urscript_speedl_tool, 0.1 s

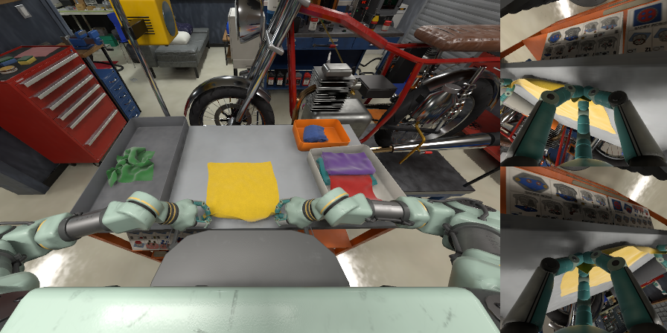R 104 580 231, -44 86 26, -85 -49 18, 0, tips 0 -7 146, 7 2 145, -9 6 147. L -156 580 224, 44 86 27, -84 50 -22, 1, tips 0 7 146, 7 -3 145, -9 -5 146. Base. Head 0 52. Camera 1486, 0 79 61, 100 0 0

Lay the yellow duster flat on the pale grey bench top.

speedl(in_tool([0.000, 0.000, 0.000, 0.00, 0.00, 0.00]), a=5) # right
rq_move(255) # right
set_thumb([0.000, 0.000, 0.000]) # right
set_index([0.000, 0.000, 0.000]) # right
set_middle([0.000, 0.000, 0.000]) # right
speedl(in_tool([0.000, 0.000, 0.000, 0.00, 0.00, 0.00]), a=5) # left
rq_move(255) # left
set_thumb([0.000, 0.000, 0.000]) # left
set_index([0.000, 0.000, 0.000]) # left
set_middle([0.000, 0.000, 0.000]) # left
set_base([0.000, 0.000, 0.00])
set_head([0.00, 0.00])
